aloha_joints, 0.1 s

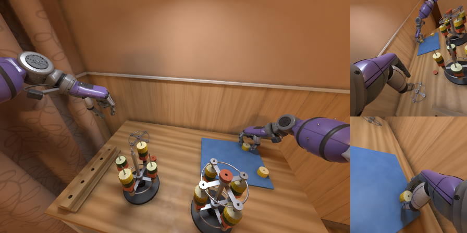R joints 82 54 -87 58 113 -42 -44, 571 -368 37, 0 0 -100, 84 55 0, 31, tips 15 24 124, 23 70 125, 7 71 125, -10 40 60. L joints -55 120 64 81 139 -56 -64, 524 261 261, 13 -10 -99, -36 92 -14, 10, tips 15 -29 124, 15 -65 125, 7 -43 74, -10 -40 66. Torso joints 519. Base. Camera 116 0 533, 82 0 -57, 0 -100 0
[-0.951, 2.101, 1.121, 1.422, 2.420, -0.986, -1.108, 0.10, 0.015, -0.029, 0.124, 0.015, -0.065, 0.125, 0.007, -0.043, 0.074, -0.010, -0.040, 0.066, 1.426, 0.941, -1.511, 1.009, 1.964, -0.736, -0.761, 0.32, 0.015, 0.024, 0.124, 0.023, 0.070, 0.125, 0.007, 0.071, 0.125, -0.010, 0.040, 0.060, 0.519, 0.000, 0.000, 0.000]

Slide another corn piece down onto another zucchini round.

[-0.951, 2.101, 1.121, 1.422, 2.420, -0.986, -1.108, 0.10, 0.015, -0.029, 0.125, 0.015, -0.065, 0.125, 0.006, -0.043, 0.074, -0.010, -0.040, 0.066, 1.430, 0.944, -1.512, 1.013, 1.961, -0.739, -0.756, 0.17, 0.016, 0.033, 0.122, 0.023, 0.065, 0.124, 0.006, 0.068, 0.124, -0.010, 0.041, 0.057, 0.519, 0.000, 0.000, 0.000]
